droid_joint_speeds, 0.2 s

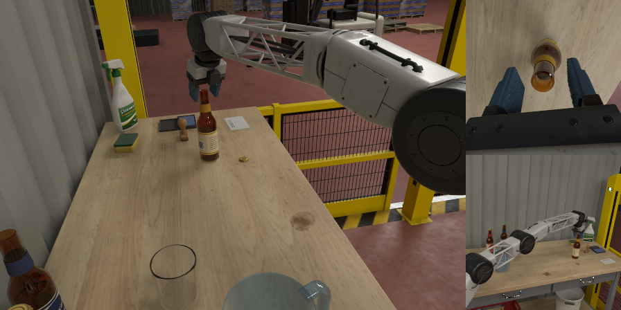R joints -24 43 28 18 0 71 0, 1166 502 221, 31 13 -94, 40 -92 0, 57. Camera 206 567 524, 87 -13 -47, -17 -98 -5

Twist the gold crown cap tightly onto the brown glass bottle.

[0.00, 0.03, -0.01, 0.00, 0.00, -0.01, 0.00, 0.46]
